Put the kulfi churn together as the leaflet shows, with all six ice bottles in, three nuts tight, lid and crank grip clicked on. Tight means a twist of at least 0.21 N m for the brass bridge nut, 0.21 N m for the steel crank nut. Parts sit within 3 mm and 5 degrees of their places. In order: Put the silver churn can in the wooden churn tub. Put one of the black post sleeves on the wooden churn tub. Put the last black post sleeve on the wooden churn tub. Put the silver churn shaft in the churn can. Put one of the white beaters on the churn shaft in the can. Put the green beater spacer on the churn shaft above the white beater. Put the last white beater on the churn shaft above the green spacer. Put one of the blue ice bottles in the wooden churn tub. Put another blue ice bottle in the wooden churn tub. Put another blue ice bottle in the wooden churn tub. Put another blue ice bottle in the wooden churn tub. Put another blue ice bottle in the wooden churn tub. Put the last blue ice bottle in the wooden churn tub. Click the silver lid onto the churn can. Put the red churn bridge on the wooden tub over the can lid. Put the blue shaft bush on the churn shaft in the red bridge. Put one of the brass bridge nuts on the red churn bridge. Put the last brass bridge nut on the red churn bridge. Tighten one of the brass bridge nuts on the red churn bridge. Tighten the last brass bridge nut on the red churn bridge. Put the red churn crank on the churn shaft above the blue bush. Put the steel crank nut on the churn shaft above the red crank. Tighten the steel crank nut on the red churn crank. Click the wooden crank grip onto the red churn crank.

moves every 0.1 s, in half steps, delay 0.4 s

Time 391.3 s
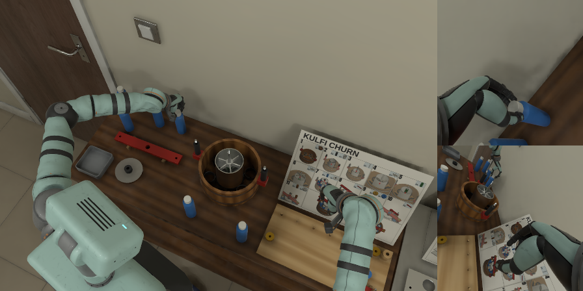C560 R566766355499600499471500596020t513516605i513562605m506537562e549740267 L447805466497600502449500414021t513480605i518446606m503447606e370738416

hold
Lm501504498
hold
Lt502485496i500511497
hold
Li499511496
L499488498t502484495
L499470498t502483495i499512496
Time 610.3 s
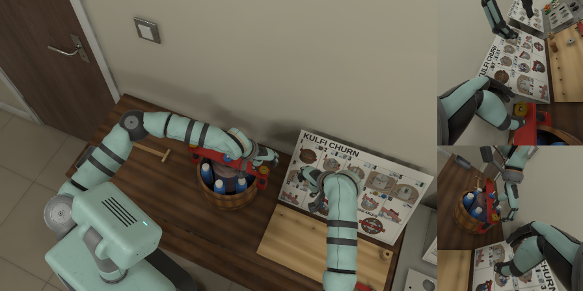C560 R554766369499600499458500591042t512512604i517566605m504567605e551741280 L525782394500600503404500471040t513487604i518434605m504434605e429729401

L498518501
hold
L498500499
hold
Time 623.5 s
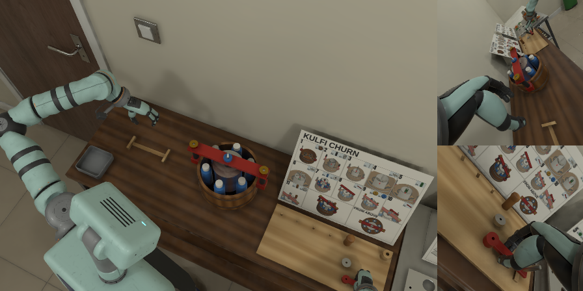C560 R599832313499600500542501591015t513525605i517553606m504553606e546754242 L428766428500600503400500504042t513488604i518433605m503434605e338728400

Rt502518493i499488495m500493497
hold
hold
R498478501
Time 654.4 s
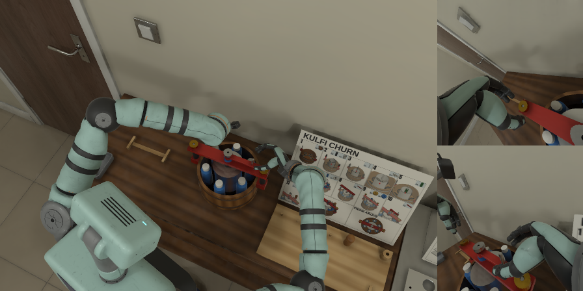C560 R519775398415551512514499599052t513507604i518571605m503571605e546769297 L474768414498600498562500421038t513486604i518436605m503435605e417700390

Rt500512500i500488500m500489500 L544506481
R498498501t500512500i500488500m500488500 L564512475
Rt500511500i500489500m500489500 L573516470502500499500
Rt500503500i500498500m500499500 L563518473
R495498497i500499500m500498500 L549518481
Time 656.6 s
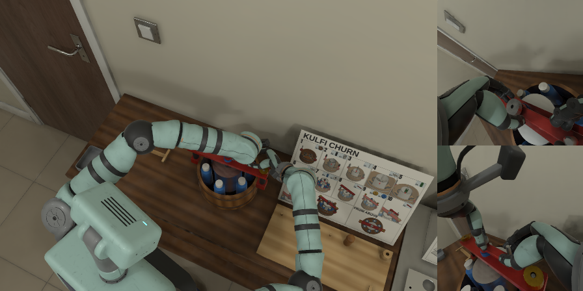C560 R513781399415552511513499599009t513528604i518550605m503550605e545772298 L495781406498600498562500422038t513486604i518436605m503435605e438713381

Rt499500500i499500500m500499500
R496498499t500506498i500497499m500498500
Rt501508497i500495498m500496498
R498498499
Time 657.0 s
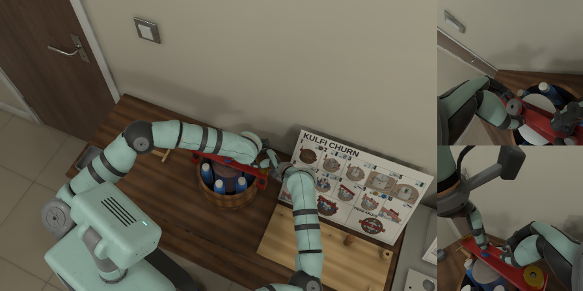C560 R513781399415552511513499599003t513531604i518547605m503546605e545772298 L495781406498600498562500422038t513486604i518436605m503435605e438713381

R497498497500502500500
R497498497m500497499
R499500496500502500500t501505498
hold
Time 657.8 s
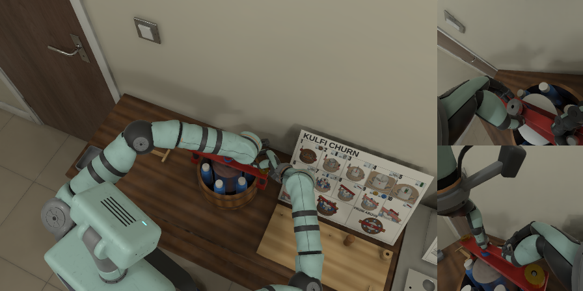C560 R513781399415552513514499599000t513536603i517544604m503545605e545773297 L495781406498600498562500422038t513486604i518436605m503435605e438713381

Rt500504499m501498499
L498496499
Ri500498499 Lt500498500i500503500m500503500
Rt500503499 Lt500496500i500505500m500505500
L496496499500502500500t500496500i500505500
Rt500502500i500498500 L495496497500504500500t500496500i500506500m500505500
L497498497500506500500t500496500i500505500m500505500
L498498499500512500500t500496500i500501500
Rt500502499m500498500 L498498499500524500500t500501500i500502499m500501500
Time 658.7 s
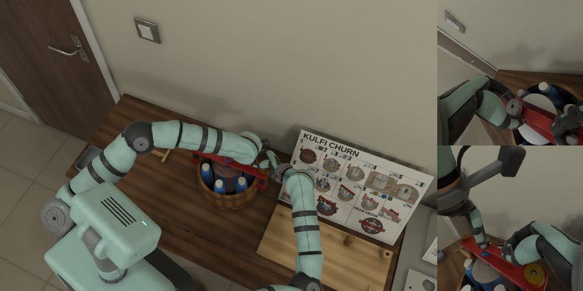C560 R513781399415552513514499599000t513536603i518544604m504545605e545773297 L495781406498600498562500422034t513484604i518438605m503437605e439713381

Rt500501500i499499500 L498498499500558500500t501489497i500510497m500503499
L498498499498592501500t502477492i499518494m501507497e437502571
R496498501t501500500i499500500m499499500 L496496499498608499500t502472489i499520493m501509496
R496498501 L496496499499610498500t502474490
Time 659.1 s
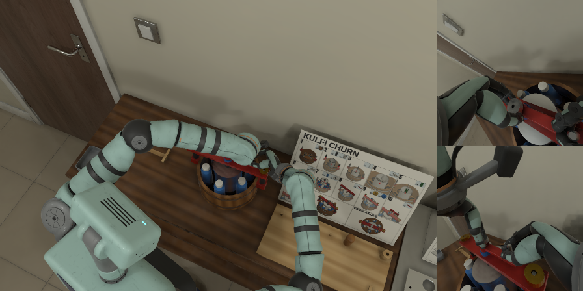C560 R513781399415552513514499599000t513535604i518544605m504545605e545773297 L495781406497600499557500418026t513481605i518441606m503442605e437713382

Rt501500500i500501500 L498496499499610498500t501475491i500520493m500509497
Rm500501500 L498496499498610499500t501476491
Rt500499500 L498496499498610499500t501478493i500517495m501507498
R499496498m500501500 L498496499500610500500t501482494i499514496m501506498
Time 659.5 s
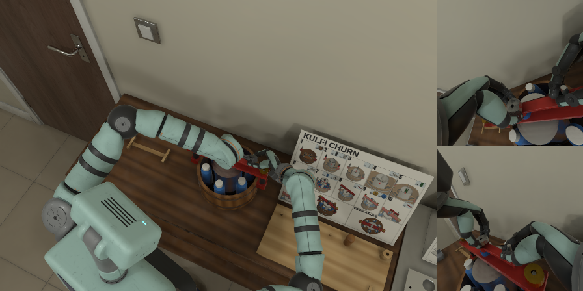C560 R513781399415552513514499599000t513534604i517544605m504544605e545773297 L495781406497600500500500400022t514478604i517443605m503443605e424712395

L498498499500610500500t501485496i498512497m501505499
L498498499498610499500t501487496i498511497m500505498
R497498497 L498498501498610499500t501489498i499509498m500504499
L498498501498610499500t501491498i500508498m500503499
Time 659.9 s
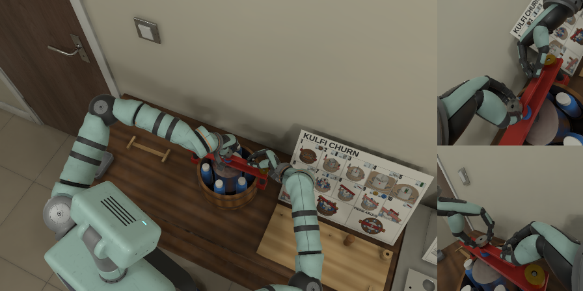C560 R513781399415552513514499599000t513533604i517545605m503544605e545773297 L496781406497600502425499434022t513478604i519444605m503444605e406724411

R499498498 L498498501496610501500i500509498
L499498498496610501500
L499498496498612501500t500489497
L499498496500604500500e607526452
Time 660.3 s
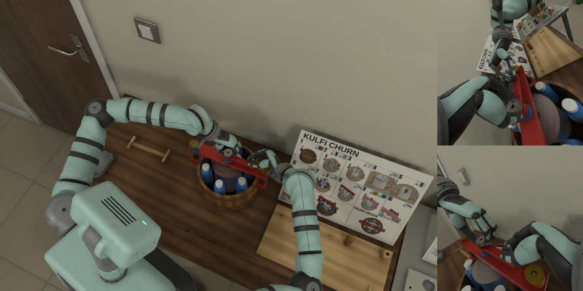C560 R513781399415552513514499599000t513532604i517545605m503544605e545773297 L496781406500600504401499512023t513479604i518443606m503443605e400738417

L499498496500564500500t500488497i499510497m500504498
L497500497
L497498497501504502500t500486497i499511497
Li499510497
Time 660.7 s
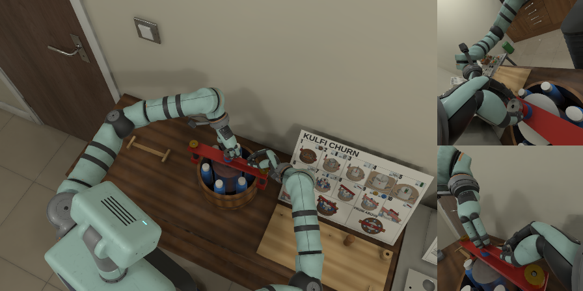C560 R513781399415552513514499599000t513532604i517545605m503544605e545773297 L496781406502600502443500582023t513479604i518443606m503443605e414747413

Lt501485496
hold
R498498499
L498498499500498500500t500488497i500508498
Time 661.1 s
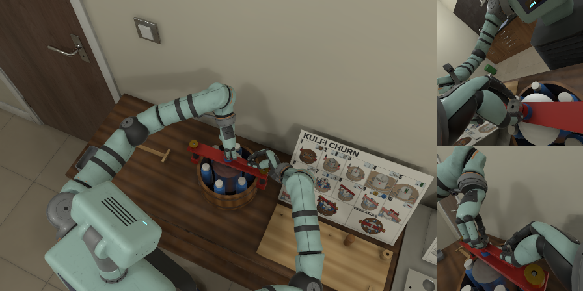C560 R513781399415552513514499599000t513532604i517545605m503544605e545773297 L496781406503600501469500595023t513480604i518444605m503444605e423749409

L498498499500488500500t500495499i500503499m500501500e496516501
L498498499500474500500t500501500i500499500m500499500
L498498499500444500500t500501500e457526523
L498498499500412500500t500502500i500498500m500498500
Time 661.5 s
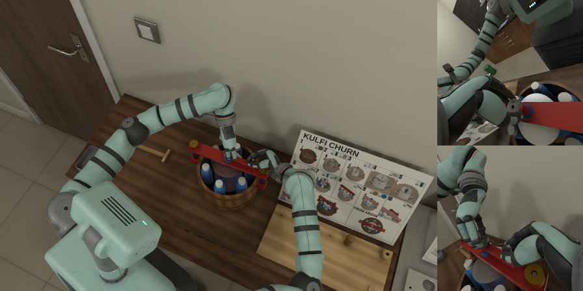C560 R513781399415552513514499599000t513532604i517545605m503544605e545773297 L496781406503600501469500595023t513479604i517444605m503444604e423749409

L498496501499396498500t501502500i500498500m500498500
L498496499499392498500t501504500i500495500m500495500
L497498497499392498500t500503500i500495500
L499498496499392498500m500496500
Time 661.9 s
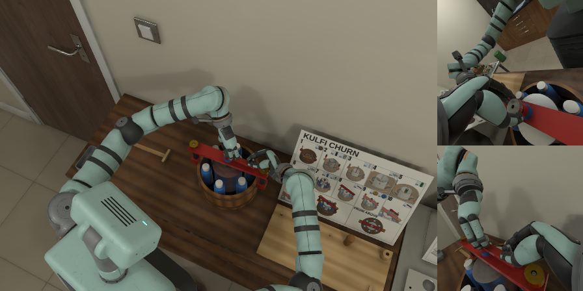C560 R513781399415552513514499599000t513532604i517545605m503545605e545773297 L496781406501600502440499580027t513482605i518442605m503443605e417753412

L499496498499392498500i500499500
L498496499500394500500
L498496499500392500500
L499494498502392499500
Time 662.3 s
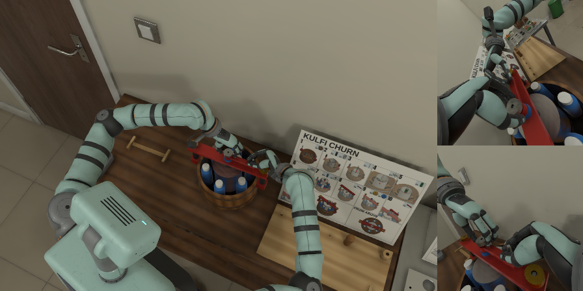C560 R513781399415552513514499599000t513532604i517545605m503544605e545773297 L496781406499600503401499510035t513485604i518437606m503438605e402751418

L499494498502392499500
L499496498502392501500
L498498499503392503500
L498496499502390501500
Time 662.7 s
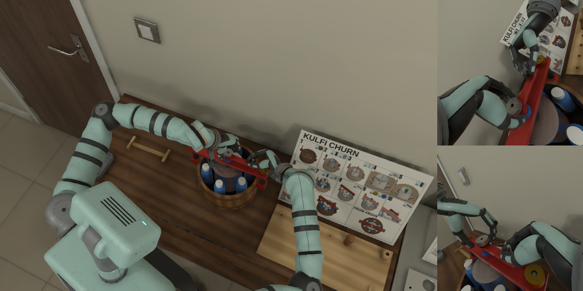C560 R513781399415552513514499599000t513532604i517545605m503544605e545773297 L495781407498600501425499434036t513485604i518436606m503437605e404738416

L498494499501392502500
L498494499501396504500e585466400
L499494498501428502500e560476420
L501490498502472499500
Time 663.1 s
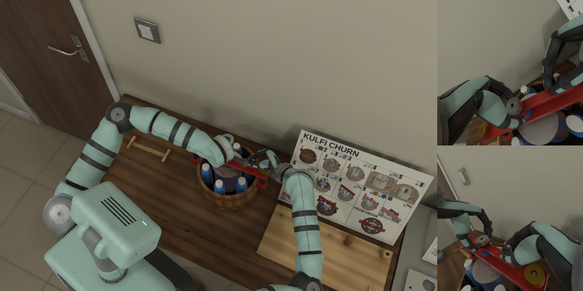C560 R513781399415552513514499599000t513532604i517545605m503544605e545773297 L495781406498600499498499400036t513485604i518437606m503437605e420724404

hold
Rm500499500 L494498500500500500500
hold
Lt500498500i500502500m501501501
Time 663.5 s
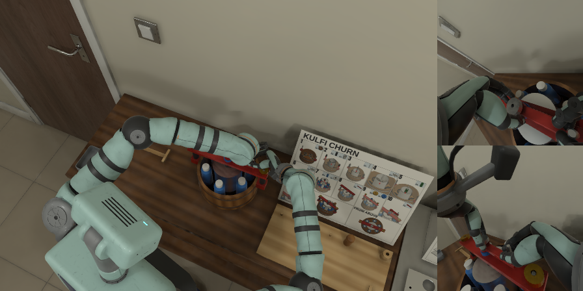C560 R513781399415552513514499599000t513532604i517545605m503545605e545773297 L495781406498600498557500418036t513485604i518437606m503437605e436715386

Lt500495500i500506500m501504501
L498496499500502500500m500505500
L496496501500504500500t500495500i500506500m500506500
L496498499500506500500t500496500i500501500m500505500
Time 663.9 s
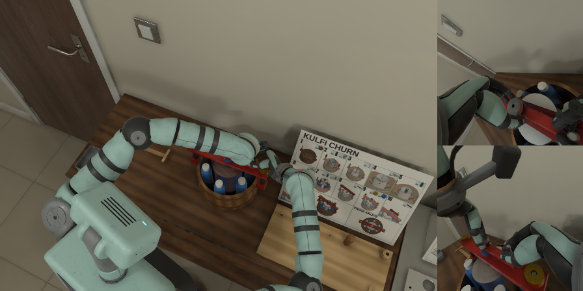C560 R513781399415552513514499599000t513532604i517545605m503544605e545773297 L495781406498600498557500418036t513485604i518437606m503437605e436715385

L498498499499510498500t500497499i500504499m500501499
L498498501499518498500t501484496i499512497m500504498
L498500501500550500500t501479493i499517495m500506497
L498498501498584501500t501482494i499514495
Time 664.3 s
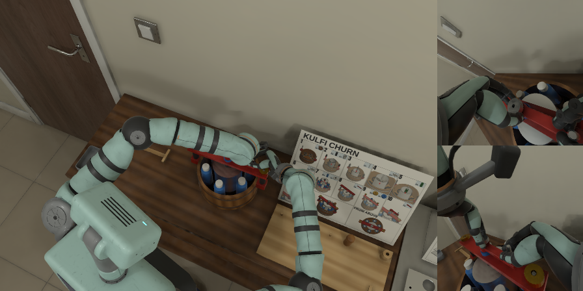C560 R513781399415552513514499599000t513532604i517545605m503544605e545773297 L495781406497600499555500417026t513481605i518441606m503442605e436715386

L496498499498602501500t501481494i500515495
L496498499500606500500t501479493i500516495m501506498
L496498499499606498500t501477492i499517495m501507498
L496498499499606498500t501478493i499516495
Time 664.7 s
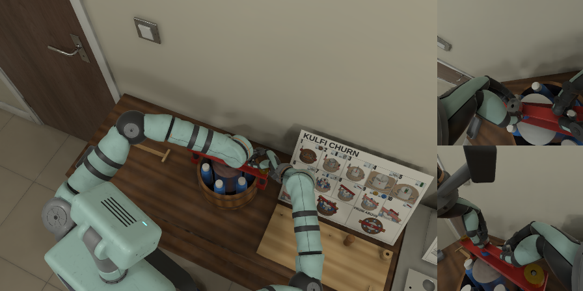C560 R513781399415552513514499599000t513532604i517545605m503544605e545773297 L495781406497600499529500404023t513478604i517442606m503443605e432714390

L496498499499606498500t502480493i499515495m500506498
L496498499498606501500t501481494
L496498499498606501500t501483495i499513496m500505498
L498498501498606499500t501484495i499512496
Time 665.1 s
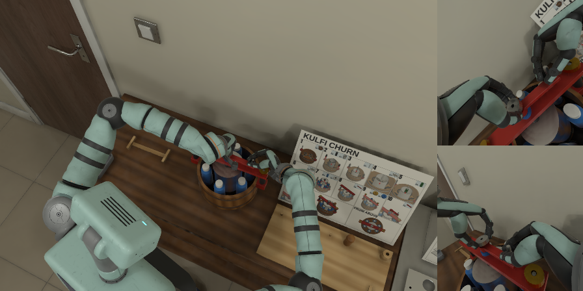C560 R513781399415552513514499599000t513532604i517545605m503544605e545773297 L495781407497600501451500413022t513478604i518443605m503443605e415721406

L498498501498606499500t501485496i499512497m501504499
L498498501498606499500t500486496
L498498499498606499500
L498500499498608501500
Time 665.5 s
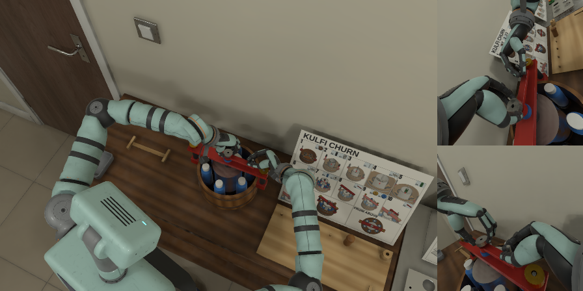C560 R513781399415552513514499599000t513532604i517545605m503544605e545773297 L495781406498600503403499476023t513478604i518443605m503443605e401734416

L499498498498606501500
R499496498 L499498496500604500500
L499498496500570500500
R498498499 L499498496500528500500
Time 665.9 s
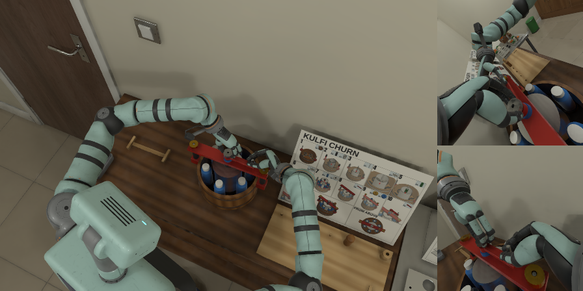C560 R513781399415552513514499599000t513532604i517545605m503544605e545773297 L495781406501600503415499553023t513478604i518442606m504443605e404747417

L497498497
hold
hold
L499498498501486502500t500490497i500508498m500502499
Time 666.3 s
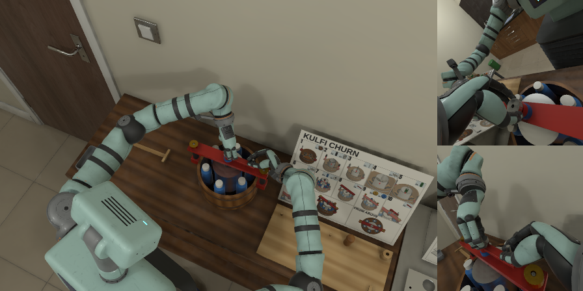C560 R513781399415552513514499599000t513532604i517545605m503544605e545773297 L496781406503600500462501593023t513479604i518443605m504443605e420749411

L499498498501468502500t500498500i500502500m500501500
L498498499502436501500t500501500i500499500m500499500
L498498501502408499500i499498500m500498500
L498498501499396498500t501501500i499497500m500497500
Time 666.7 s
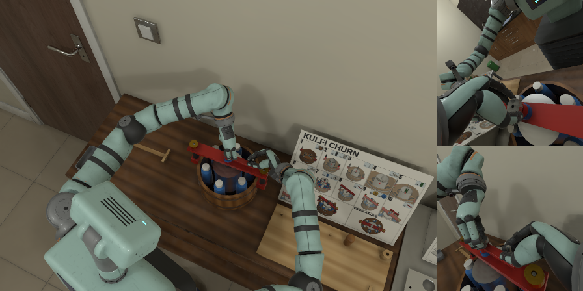C560 R513781399415552513514499599000t513532604i517545605m503544605e545773297 L496781406502600501459500591023t513479604i518443605m504443605e420749411

L498498499499394498500t501502500i500498500m500497500e441478518
L499496498499394498500t500504500i500495500m500496500
L499496498499394498500i500496500m500496500
L499496496499394498500
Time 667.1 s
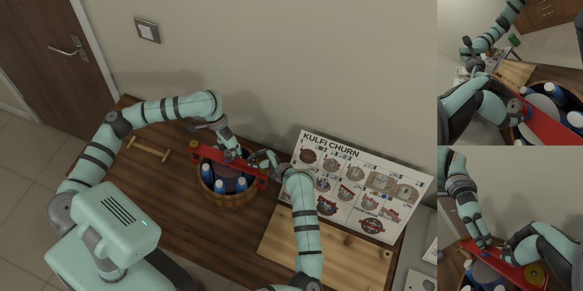C560 R513781399415552513514499599000t513532604i517545605m503544605e545773297 L496781406500600503419498559027t513481604i518441606m504442605e410749415

L499496496500394500500
L500496500502392499500
L500496500502392499500
L499496498502394501500
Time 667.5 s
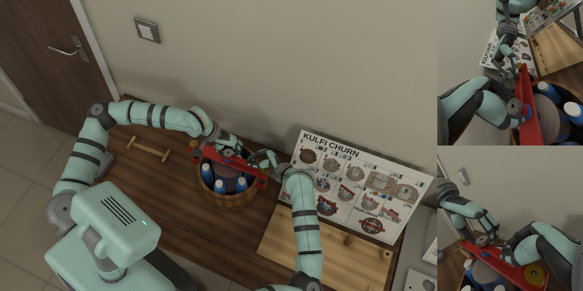C560 R513781399415552513514499599000t513532604i517545605m503544605e545773297 L496781407498600502402498482035t513484604i518436606m504437605e400740417

L499496498503394503500
L498494499502392501500
L498494499502392501500
L498494499501394504500
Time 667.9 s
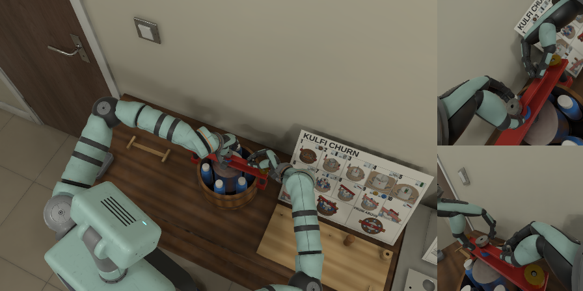C560 R513781399415552513514499599000t513532604i517545605m503544605e545773297 L496781407498600499455498411036t513485604i518436606m504436605e413723408

R498498499 L498496499501402504500
L498494499502438501500
hold
hold
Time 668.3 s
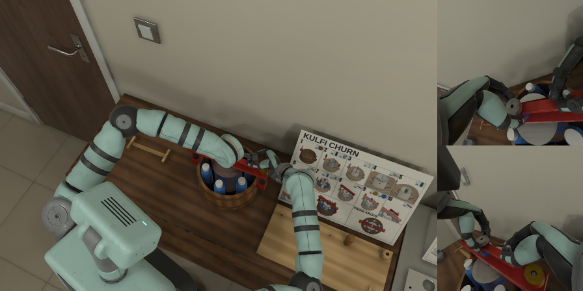C560 R513781399415552513514499599000t513532604i517545605m503544605e545773297 L495781406498600498525498403036t513485604i518436606m504436605e427716396

L498498499500500500500
hold
hold
hold
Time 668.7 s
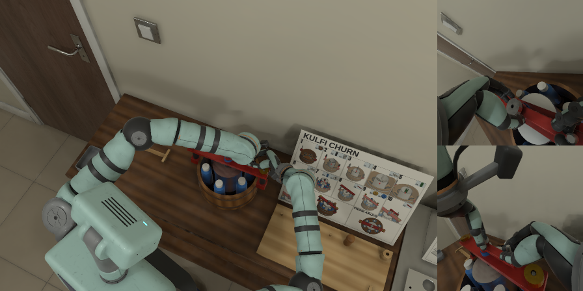C560 R513781399415552513514499599000t513532604i517545605m503544605e545773297 L495781406498600498559499419036t513485604i518436606m504436605e437715385

L495496497500502500500t500497500i500504499m500502500
L493496498t500495500i500506499m500505500
L496496499500504500500i500506500
L498498499500506500500t500496500i500504500m500505500
